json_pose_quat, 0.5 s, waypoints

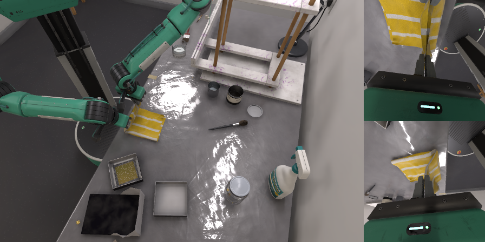R 483 114 116, -21 36 -91, -75 -66 -9, 3. L 399 189 116, -12 12 -99, -74 -67 1, 4. Camera 1034 119 948, -47 21 -86, 43 90 -1
{"right": {"position": [0.483, 0.114, 0.116], "rotation": [0.125, -0.894, 0.394, 0.175], "gripper": 0.003}, "left": {"position": [0.399, 0.189, 0.116], "rotation": [0.031, -0.911, 0.403, 0.080], "gripper": 0.004}}

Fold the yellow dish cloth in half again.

{"right": {"position": [0.526, 0.157, 0.065], "rotation": [0.145, -0.902, 0.368, 0.174], "gripper": 0.005}, "left": {"position": [0.437, 0.229, 0.065], "rotation": [-0.016, -0.917, 0.374, 0.135], "gripper": 0.005}}
